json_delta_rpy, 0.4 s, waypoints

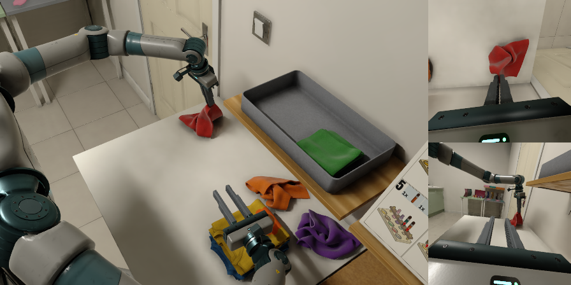R 543 -195 225, 9 100 -3, 100 -9 0, 30. L 768 233 161, 24 1 -97, -9 100 -1, 5. Base. Camera 174 -720 1115, 37 58 -73, 84 -54 0

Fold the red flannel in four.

{"left": {"position": {"x": 1.2, "y": -1.2, "z": -1.0}, "rotation": {"roll": 0.0, "pitch": 0.1, "yaw": 0.0}, "grip": 0.05}, "base": {"forward": 0.2, "left": 0.0, "turn_left": 0.0}}
